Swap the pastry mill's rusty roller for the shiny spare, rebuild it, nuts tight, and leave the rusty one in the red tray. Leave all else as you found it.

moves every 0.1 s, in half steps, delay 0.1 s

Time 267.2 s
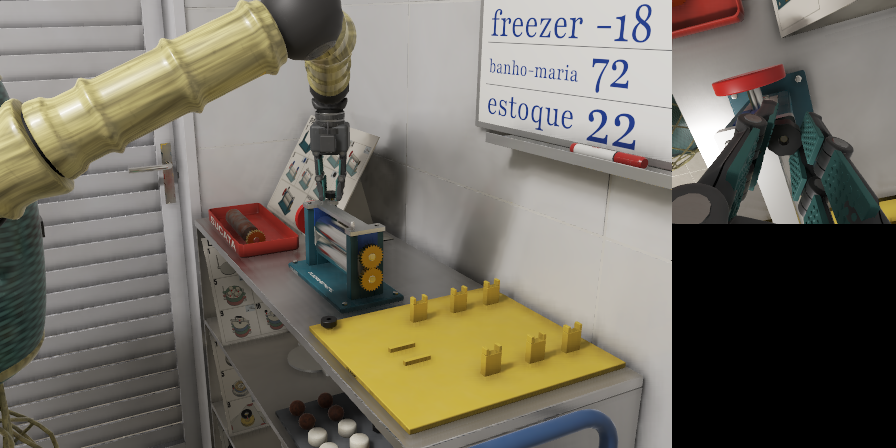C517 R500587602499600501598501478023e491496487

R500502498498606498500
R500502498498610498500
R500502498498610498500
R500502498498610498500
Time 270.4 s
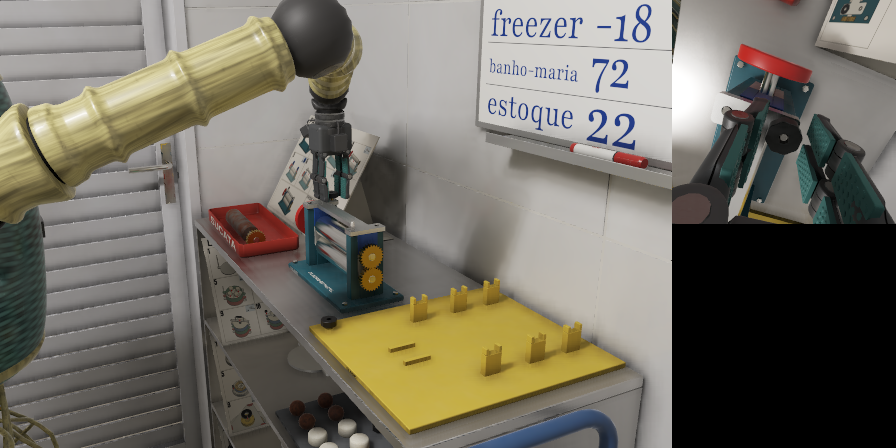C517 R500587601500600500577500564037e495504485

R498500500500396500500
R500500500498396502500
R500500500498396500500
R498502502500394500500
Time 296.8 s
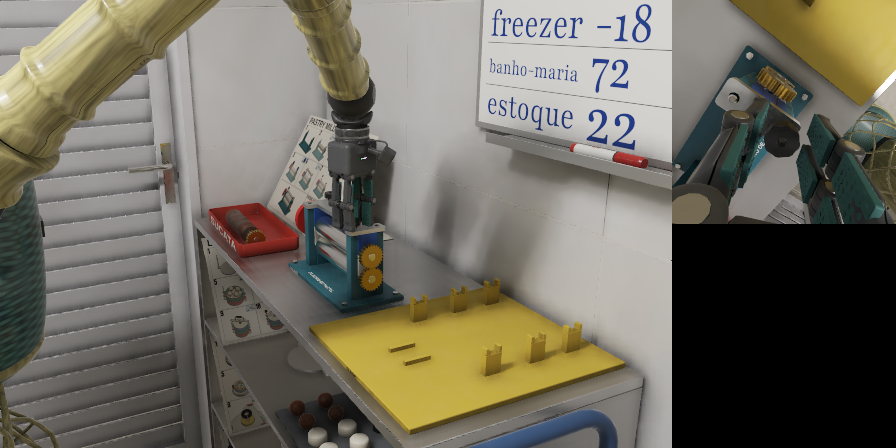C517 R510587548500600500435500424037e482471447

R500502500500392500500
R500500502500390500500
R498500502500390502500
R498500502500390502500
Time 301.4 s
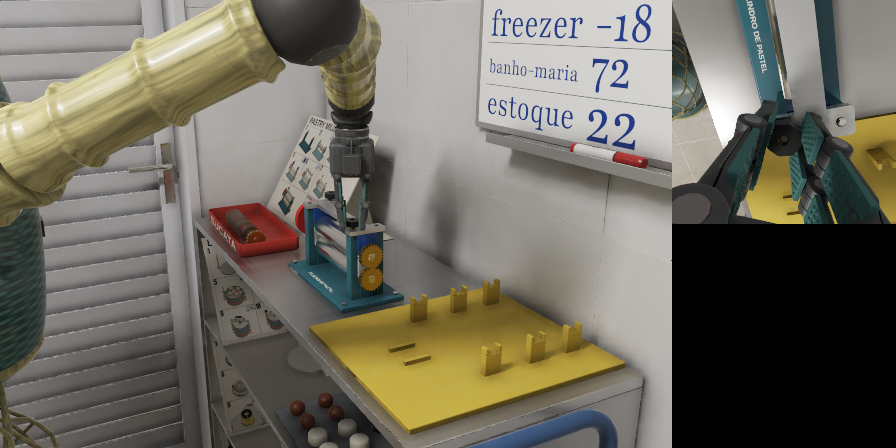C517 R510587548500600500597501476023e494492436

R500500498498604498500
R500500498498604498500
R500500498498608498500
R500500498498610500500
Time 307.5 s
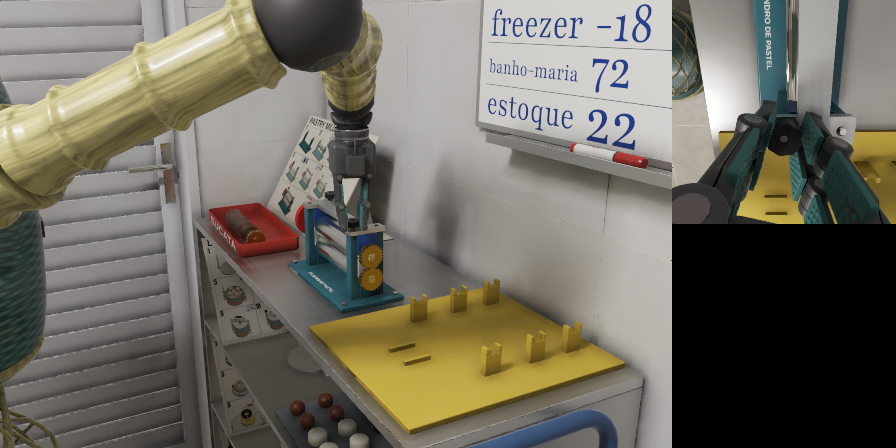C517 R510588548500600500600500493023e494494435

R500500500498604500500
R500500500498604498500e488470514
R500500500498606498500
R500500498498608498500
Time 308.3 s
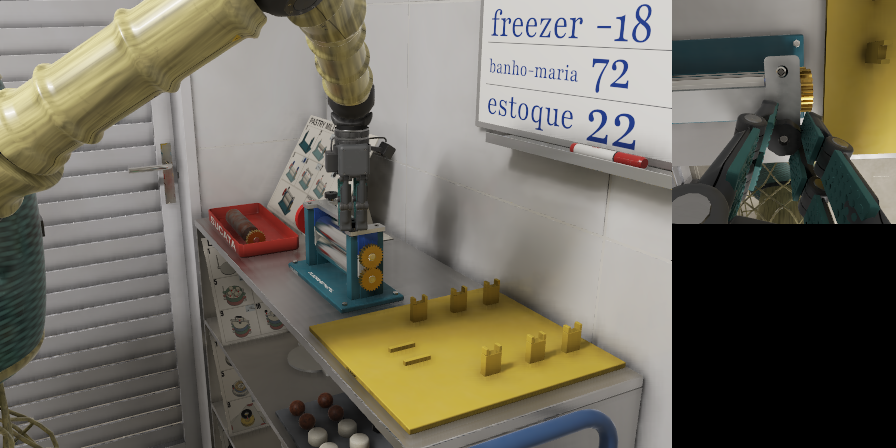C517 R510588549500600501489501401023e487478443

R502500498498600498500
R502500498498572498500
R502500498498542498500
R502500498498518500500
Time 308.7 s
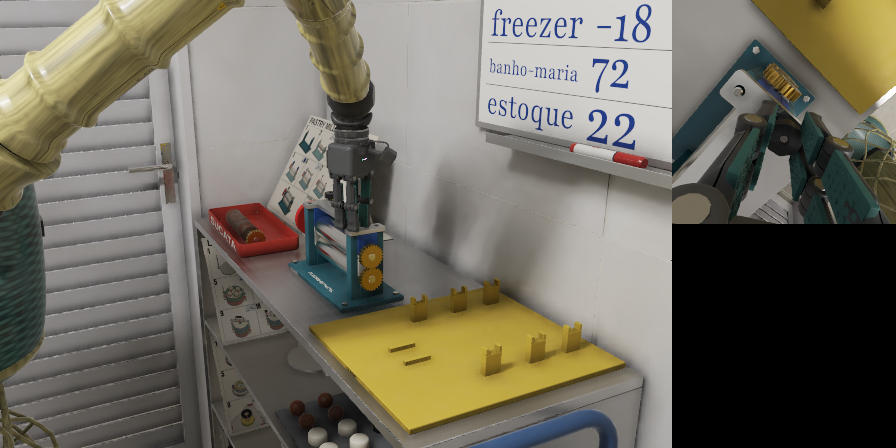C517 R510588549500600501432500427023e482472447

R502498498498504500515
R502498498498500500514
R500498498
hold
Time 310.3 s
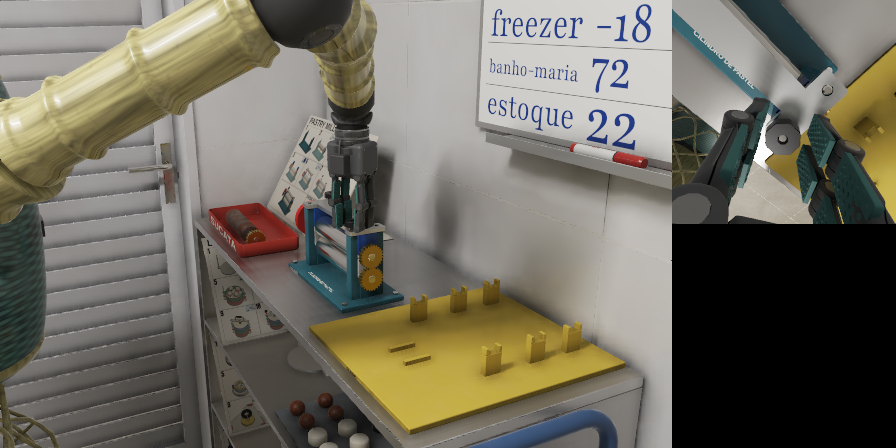C517 R510588548500600500590500455037e494493436

R498500500500396500500
R500500500500396500500
R500500500498396502500
R500498502500396502500
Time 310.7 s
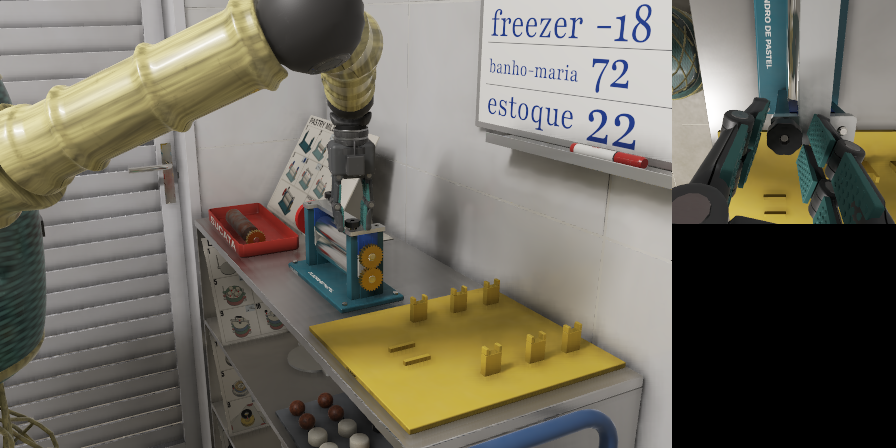C517 R510588548500600500595500533037e497499434

R498502502500396500500
R498500502500396500500
R498500502500396500500
R500500500500396500500
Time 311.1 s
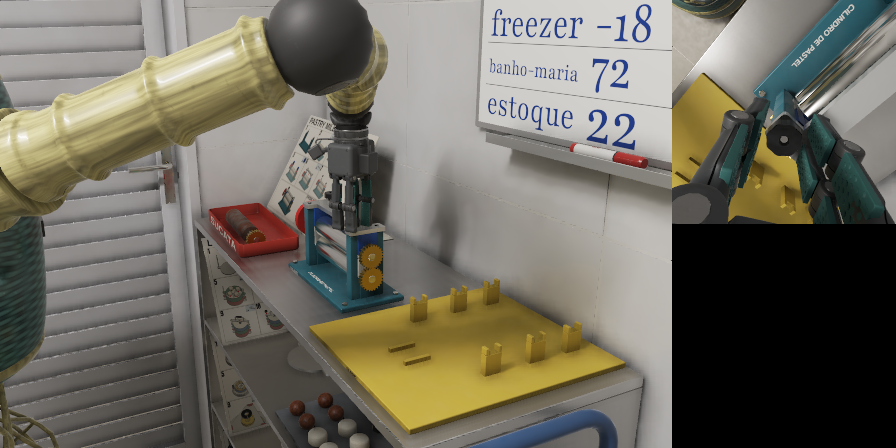C517 R510587548500600500543500590037e498504432

R500500500500396500500
R500500500500396500500
R498498502500396500500e508526496
R498500502498406500500
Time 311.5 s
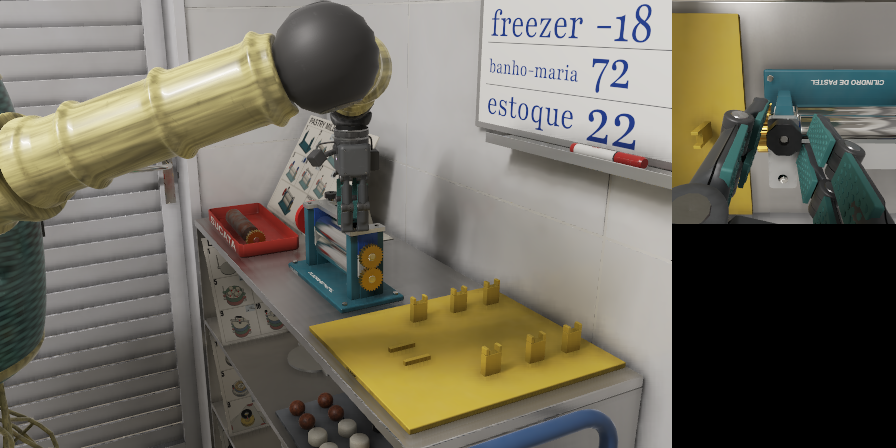C517 R510588548500600500476500597037e500508431

R500502500498432500500
R500500500500458500477
R498498502500480500500
R498498502500494500500
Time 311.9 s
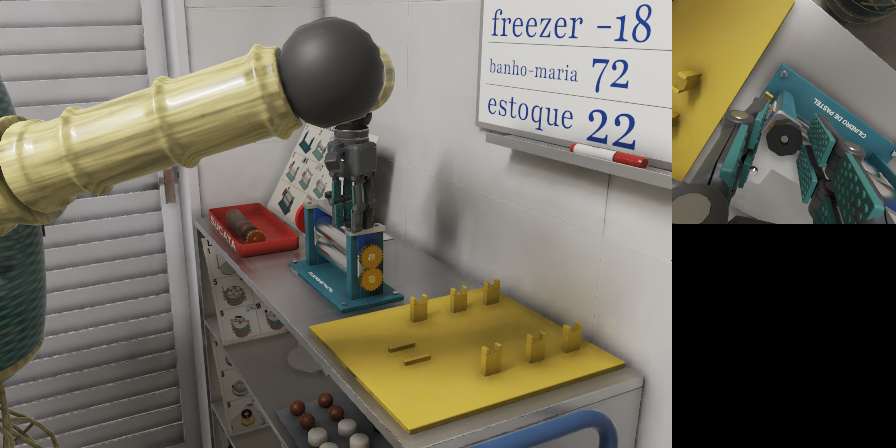C517 R510588548500600500428500570026e501511431

hold
hold
R498500500500500500500
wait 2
R498500500500544500500
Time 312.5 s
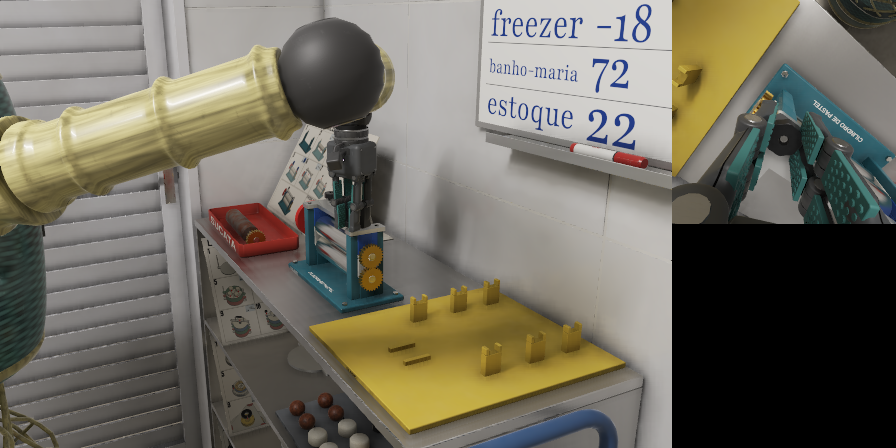C517 R510588548500600500428500569023e501511431

R498500500500588500500
R498500500500602500500
R498500500500604500500
R498500500500604500500e494484504
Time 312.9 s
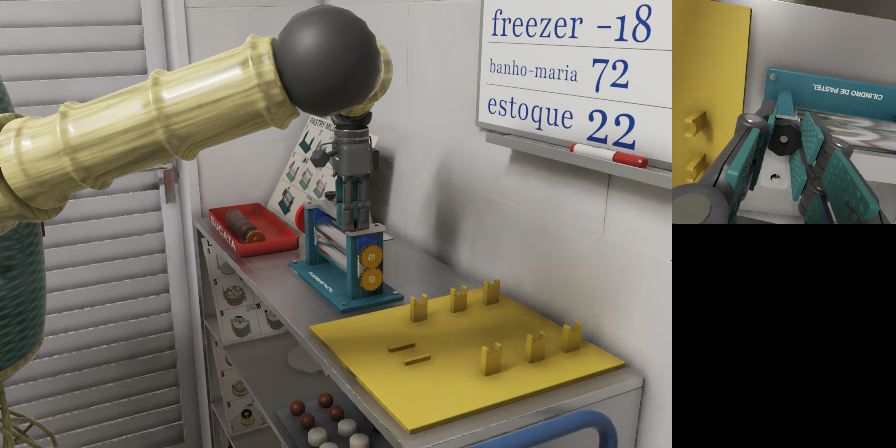C517 R510588548500600500491500600023e499507432

R498500500500604500500
R498500500500606498500
R498500500500606498500
R500500500500604500500
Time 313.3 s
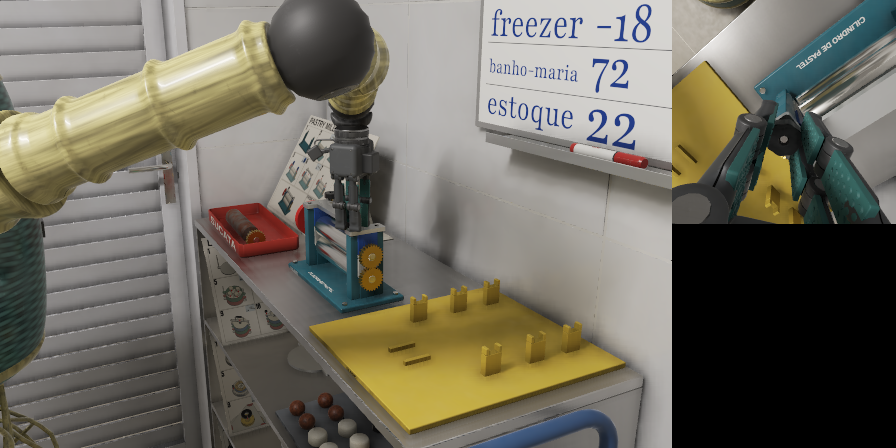C517 R510588548500600500564500577023e498502433

R500500500500604500500
R500500500500604498500
R500500500500604498500e492476508
R500500500500606498500
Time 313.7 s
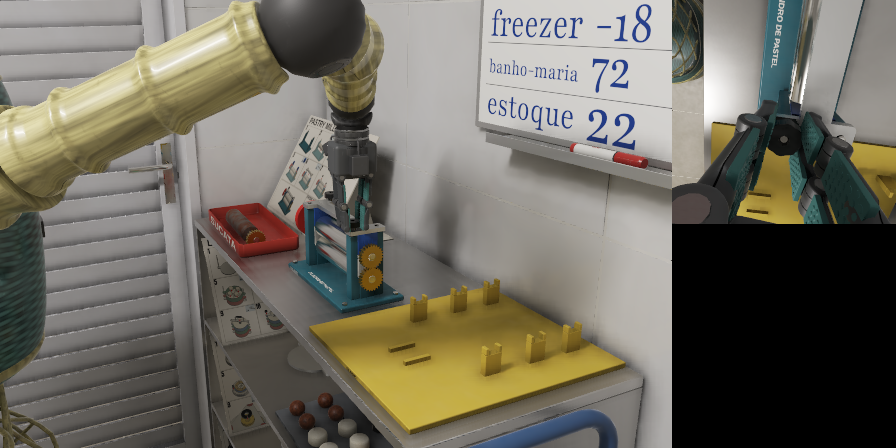C517 R510588548500600500600500509023e496497434

R500500500500604498500
R500500500498602498500
R500500500498604498500
R500500500498604498500
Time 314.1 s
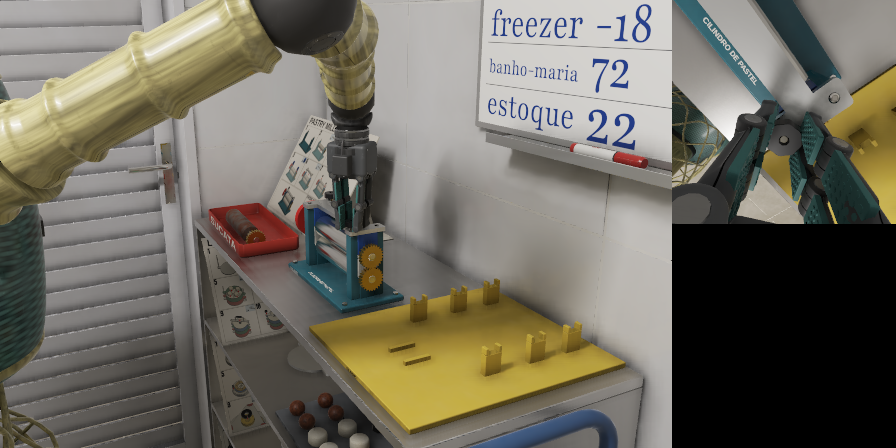C517 R510588548500600500576501435023e493490437

R500500498498606498500
R500500498498606498500
R500500498498606498500
R500500498498608498500
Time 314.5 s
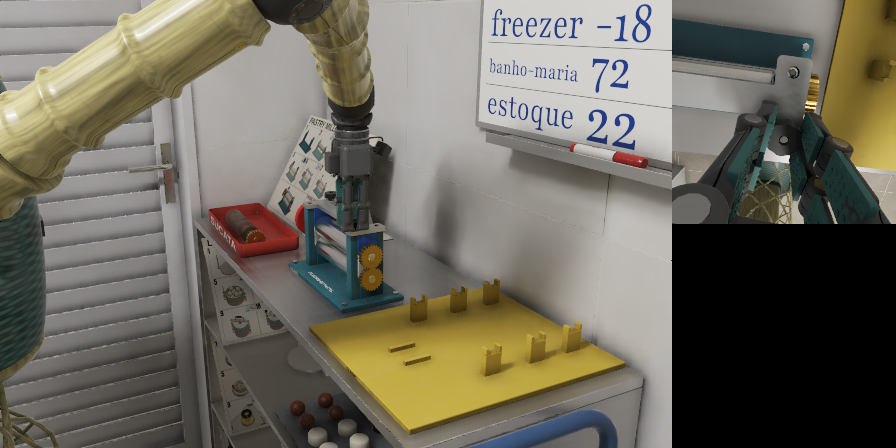C517 R510588549500600501506501400023e489482441

R500500498498608498500
R500500498498604498500
R500500498498580500500
R502500498498554500500
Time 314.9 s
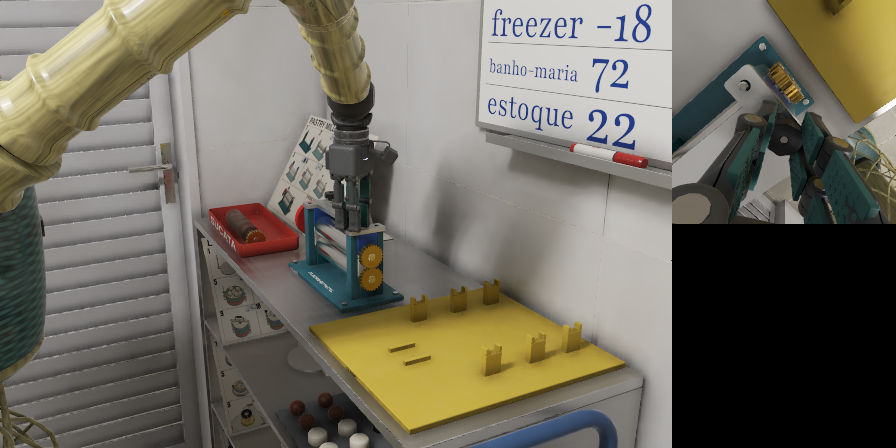C517 R510588549500600501438500422023e484473446

R502500498498526500500
R502500498498508500514
hold
hold
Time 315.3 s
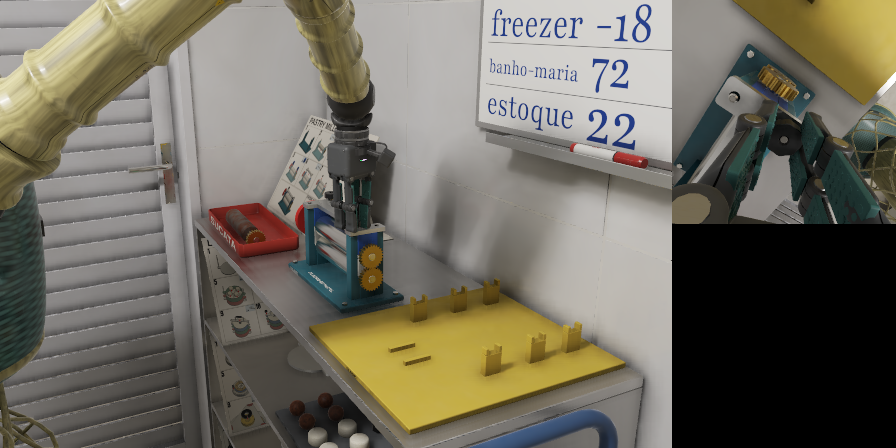C517 R510588548500600501428500430035e482472447

R498498500
R498498502498488500500
R498498502500448500500
R500500500500410500500
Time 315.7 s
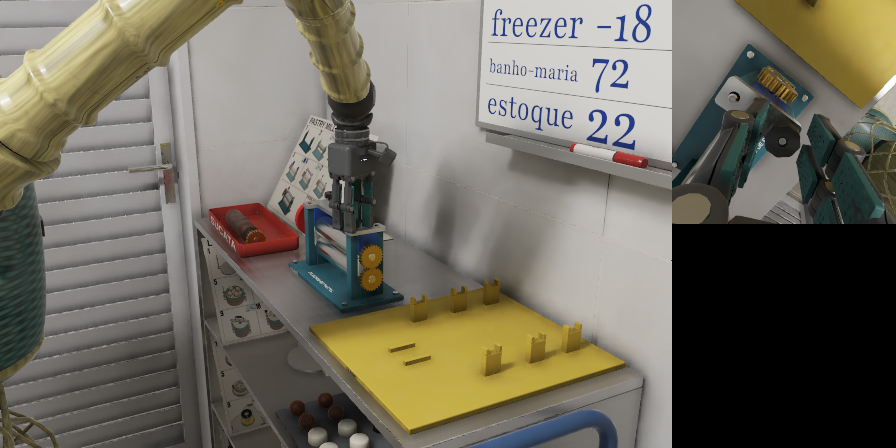C517 R510588549500600500441500419037e484474446

R500502498500394500500
R500500500500392500500
R498500504500390500500
R498500502500390500500
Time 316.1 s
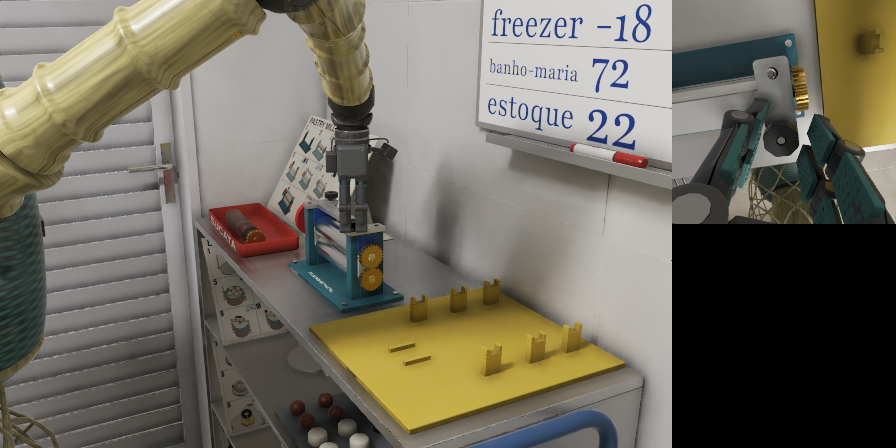C517 R510588548500600500519500402037e489483440

R498500500500394502500
R500500500500396502500
R500500502500396500500
R498500502500396500500
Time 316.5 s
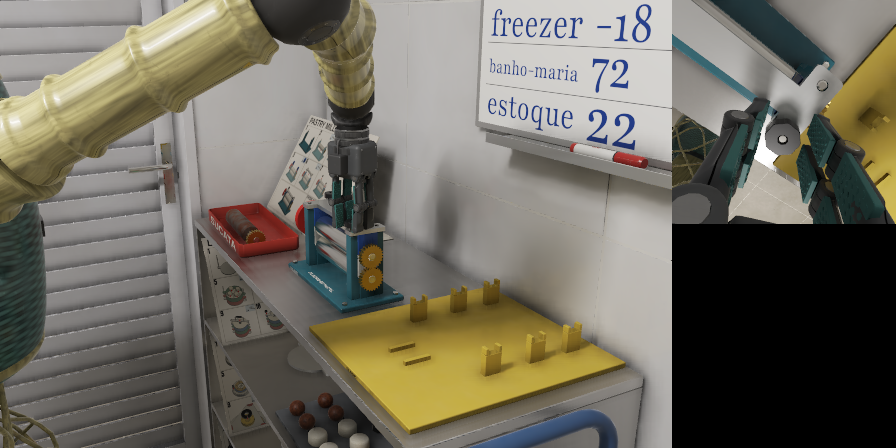C517 R510588548500600500584500446037e493491437

R498500502500396500500
R498500500500396502500
R500500500500398502500
R500500500500396500500
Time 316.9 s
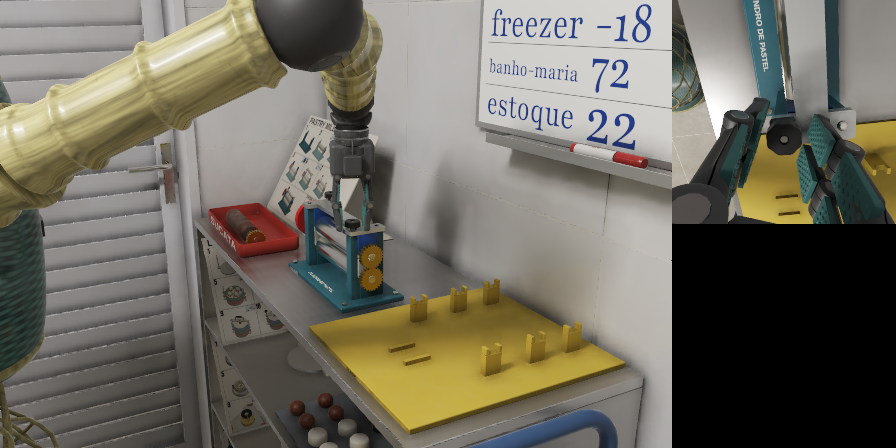C517 R510588548500600500598500521037e496498434

R498500502500396500500
R498500502500396500500
R500500502500396500500
R500500500500396500500e510530492
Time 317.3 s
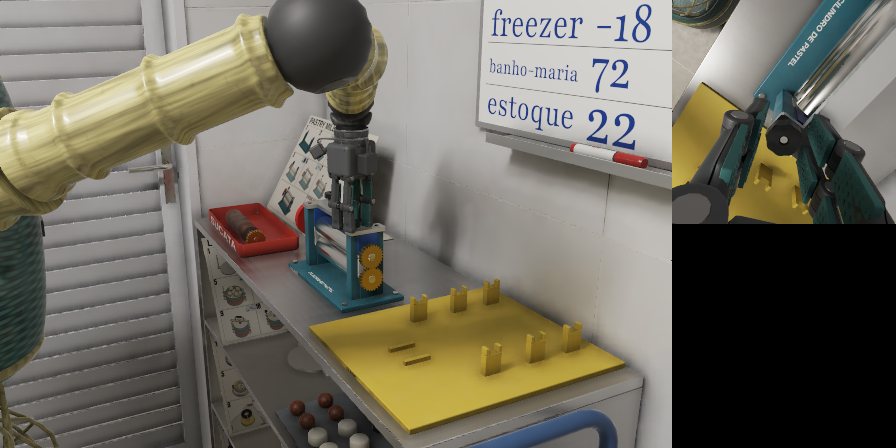C517 R510588548500600500554500584037e498503432

R498500500500396500500
R498500500500396500500
R500500502498396500500
R498500502498396500500
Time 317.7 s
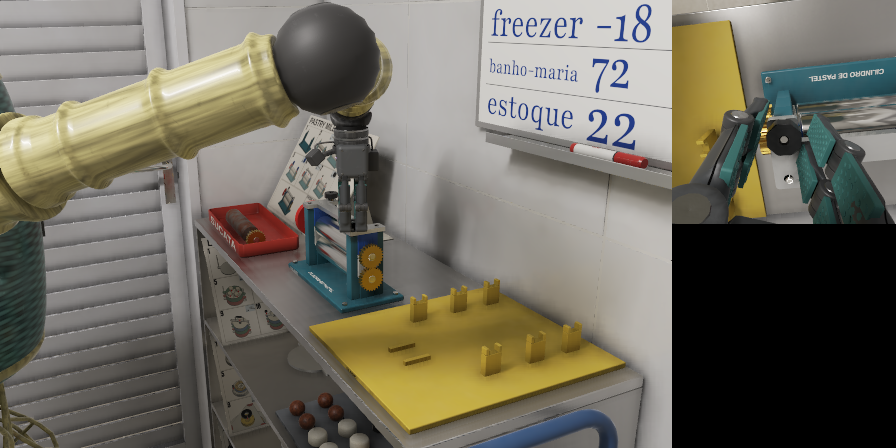C517 R510588548500600500478500597037e500508431

R498500502500408502500
R500500500500434500500
R500500500500460500477
R498500500500482500500
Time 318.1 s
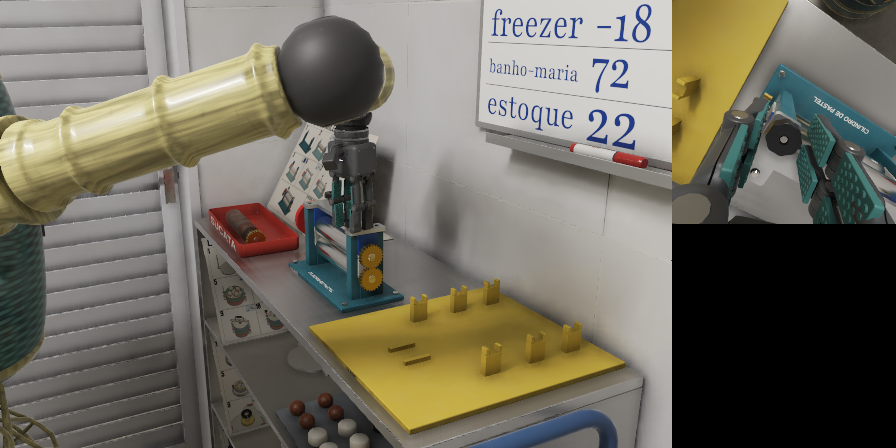C517 R510588548500600500432500573037e501511431

R498500502500494500500
hold
hold
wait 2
R500498502500544500500e498496498
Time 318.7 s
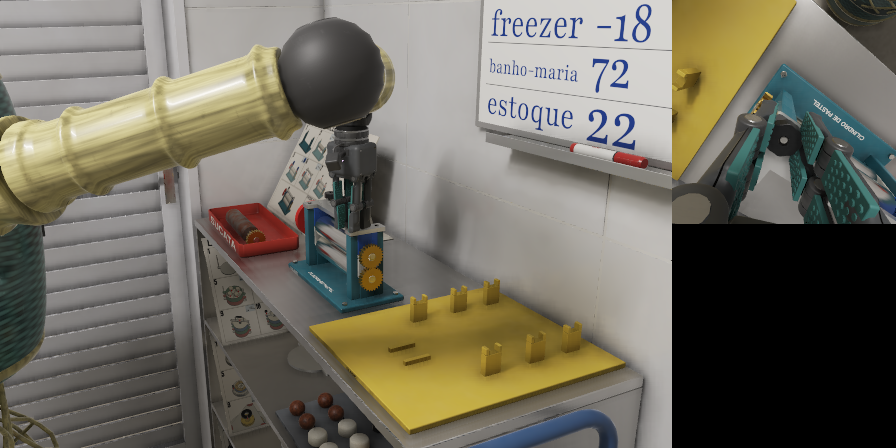C517 R510588548500600500430500571023e501511431

R500498502500588500500
R500498500500602500500
R500498500500604498500
R500498500500606498500
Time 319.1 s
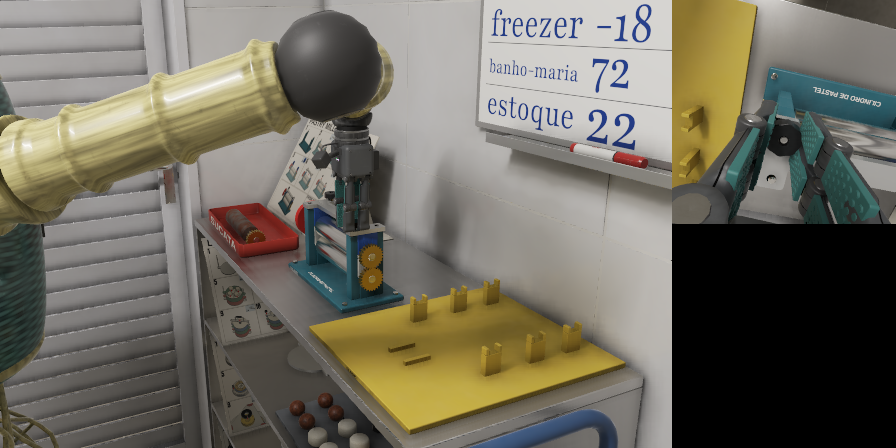C517 R510588548500600500484500599023e499507431

R500498500500604498500e494482506
R500498500500602498500
R500498500500606498500
R500498500500606498500
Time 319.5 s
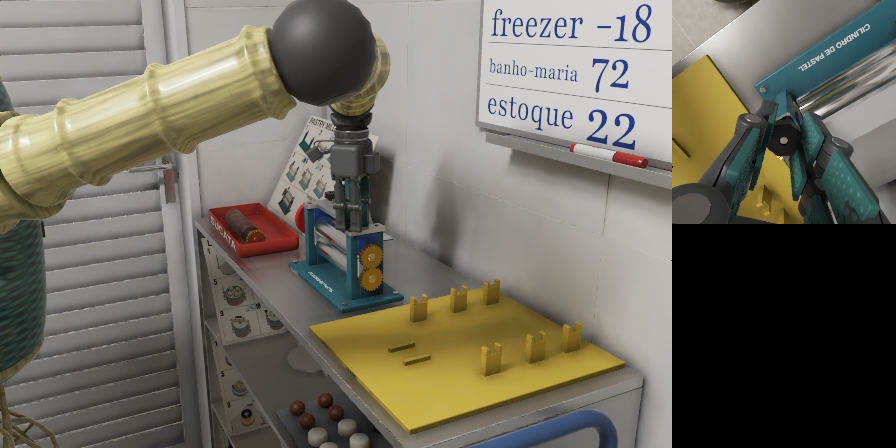C517 R510588548500600500559500581023e498503433

R500498500500604498500
R500498500498604498500
R500500500498604498500
R500500500500604498500
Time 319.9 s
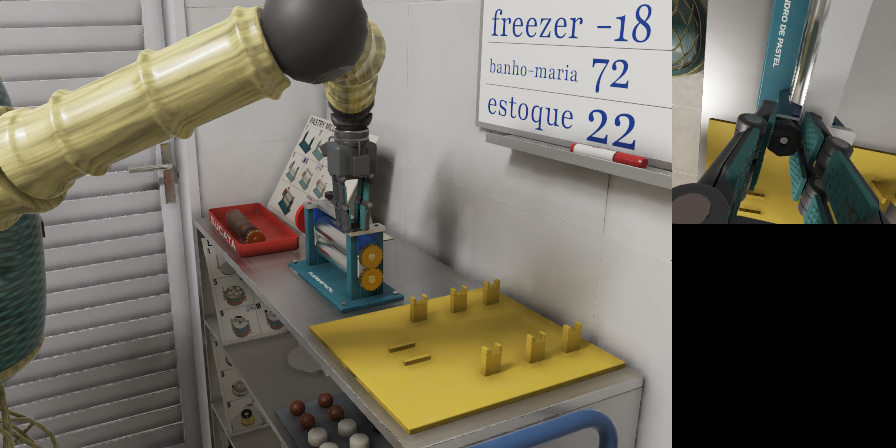C517 R510588548500600500599500515023e496497434

R500500500500604498500
R500500498498604498500
R500500498498606498500e488470512
R500500498498606498500
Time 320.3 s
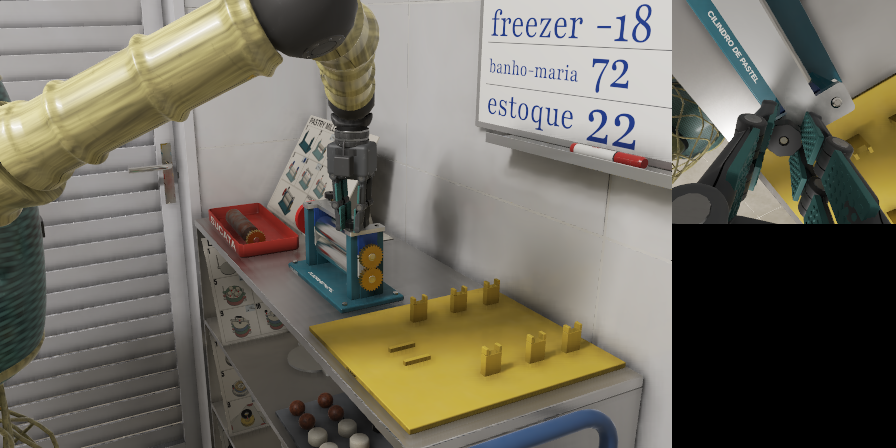C517 R510588548500600500586501449023e494492436

R500500498498606498500
R500500498498606498500
R500500498498610498500
R500500498498608500500
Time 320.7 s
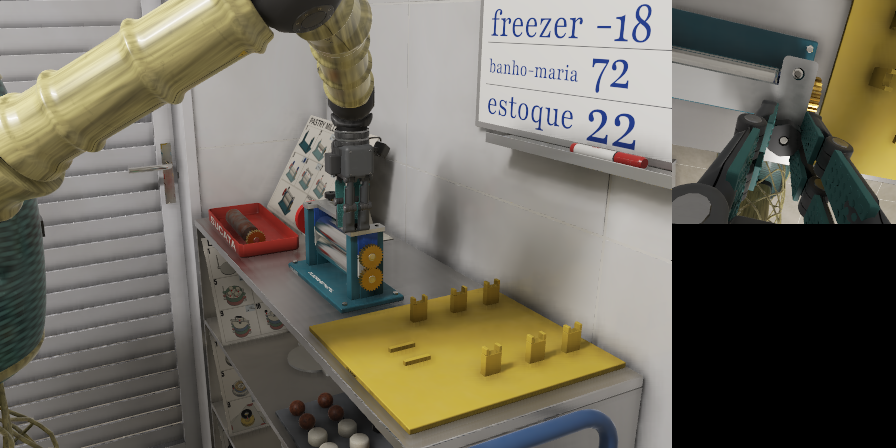C517 R510588548500600501515501401023e489483440

R500498498498602500500
R500498498498586498500
R500498498498550498500
hold
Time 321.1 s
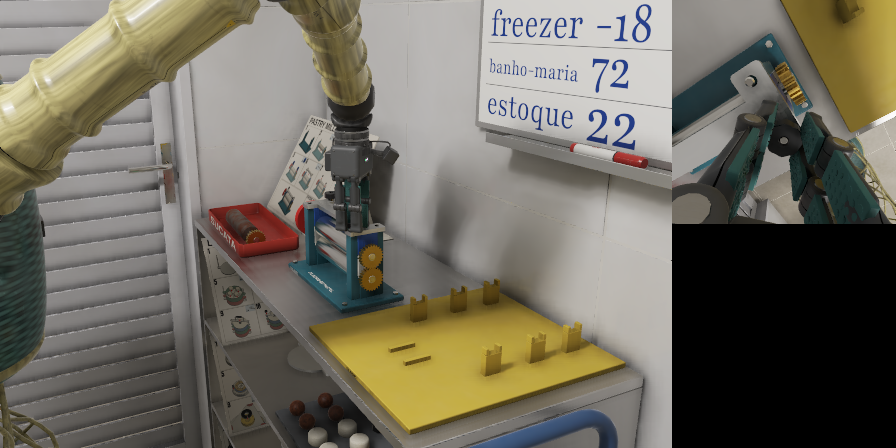C517 R510588549500600500451501413024e485476444

hold
R500498498498504500520
hold
hold
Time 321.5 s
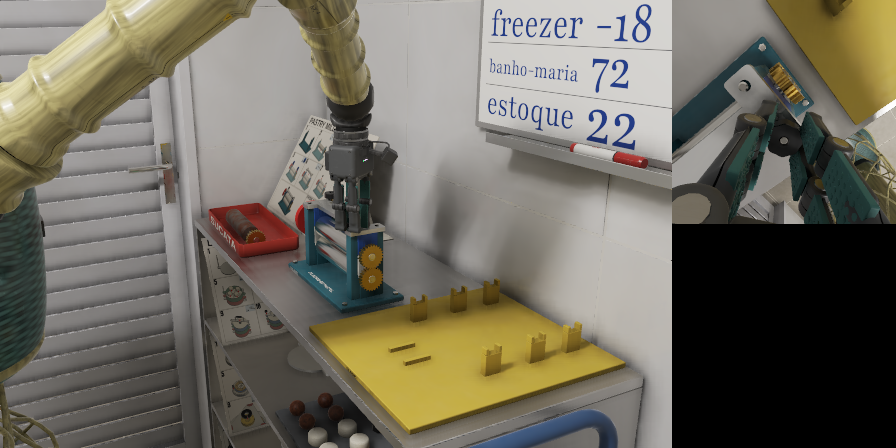C517 R510588548500600500448500414036e485476445

R500498500500502500500
hold
R500500502500472500500
R498500502500426500500
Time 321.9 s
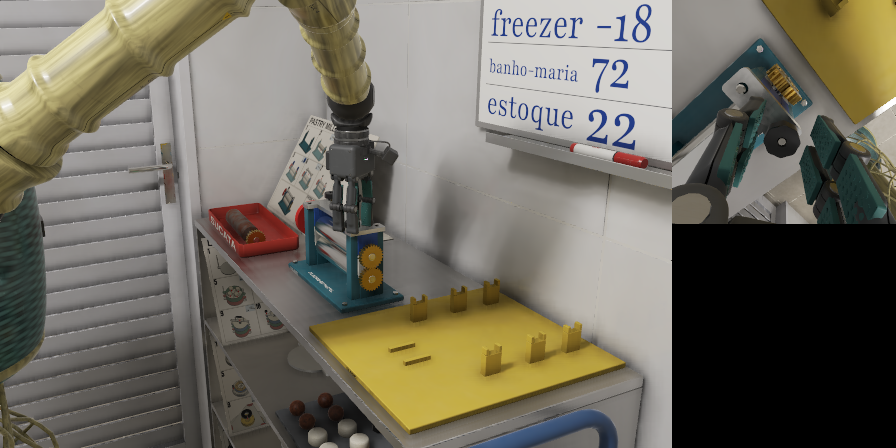C517 R510588548500600500447500415044e485476445

R498500500500398502500
R500502500500392502500
R500500502500394500500
R498500502500394500500
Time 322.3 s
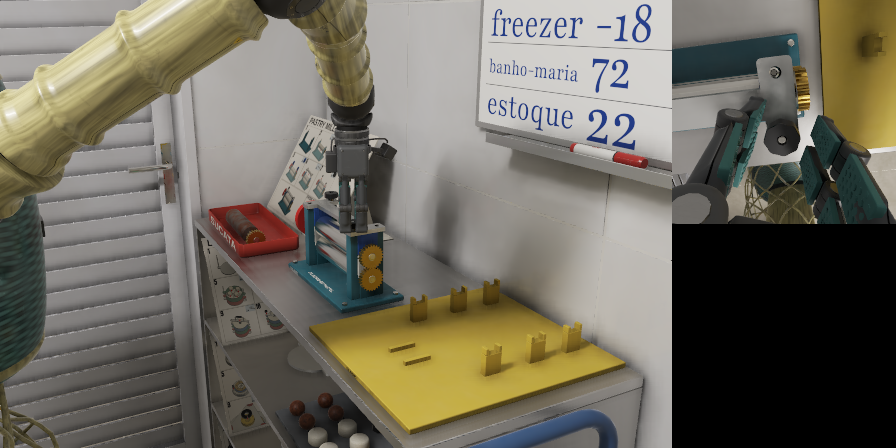C517 R510588548500600500522500402044e491485439

R498490502500418500500
R500474500500462500500
R498458504
R496446512500500500500
